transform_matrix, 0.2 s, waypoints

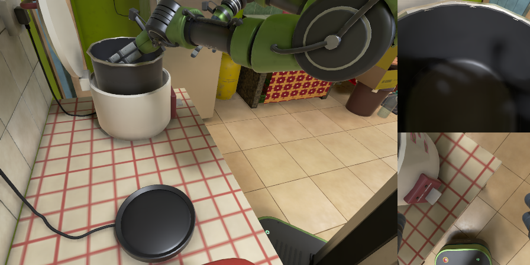R 608 -198 227, 38 11 -92, -2 -99 -13, 126, tips 0 -75 146, 12 74 147, -12 74 147. L 761 25 230, 78 7 -63, 8 -100 0, 126, tips 0 88 138, 12 -84 143, -12 -84 143. Camera 296 524 507, 30 -71 -64, -89 -44 8
right matrix: 0.923 -0.018 0.385 0.608 -0.067 -0.991 0.115 -0.198 0.379 -0.132 -0.916 0.227; gripper: 0.126; thumb: 0.000 -0.075 0.146; index: 0.012 0.074 0.147; middle: -0.012 0.074 0.147
left matrix: 0.624 0.083 0.777 0.761 0.050 -0.997 0.066 0.025 0.780 -0.002 -0.626 0.230; gripper: 0.126; thumb: 0.000 0.088 0.138; index: 0.012 -0.084 0.143; middle: -0.012 -0.084 0.143

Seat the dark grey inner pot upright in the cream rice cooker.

right matrix: 0.922 -0.018 0.386 0.608 -0.067 -0.991 0.114 -0.198 0.380 -0.131 -0.916 0.227
left matrix: 0.629 0.073 0.774 0.760 0.046 -0.997 0.056 0.025 0.776 0.000 -0.631 0.168; thumb: 0.000 0.124 0.098; index: 0.012 -0.111 0.115; middle: -0.012 -0.113 0.112
